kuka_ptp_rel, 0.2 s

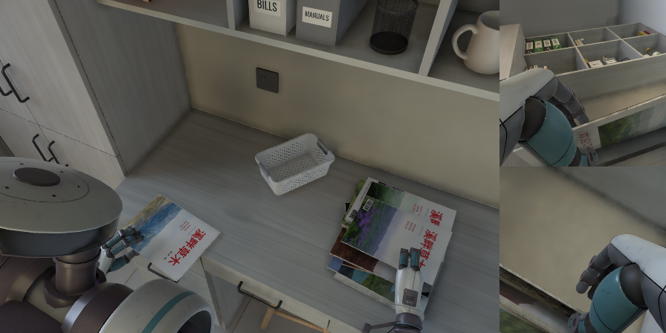R joints 9 47 11 101 14 17 34, 674 -525 65, 87 15 -48, 47 9 88, 32, tips 22 32 153, 30 84 155, 6 84 154. L joints -6 -1 21 109 149 -68 -128, 400 248 3, 88 -47 -4, -4 2 -100, 34, tips 21 -31 153, 30 -85 155, 6 -85 154. Torso joints 399. Camera -11 -457 1141, 56 35 -75, 48 -88 -5

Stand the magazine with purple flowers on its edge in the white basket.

R: PTP_REL {A1 3.03, A2 0.06, A3 -2.21, A4 -1.54, A5 -0.21, A6 -0.55, A7 -0.08}
L: PTP_REL {A1 1.31, A2 0.31, A3 -1.49, A4 -0.44, A5 -0.39, A6 1.53, A7 -0.74}
SET_torso({t1 1.3})
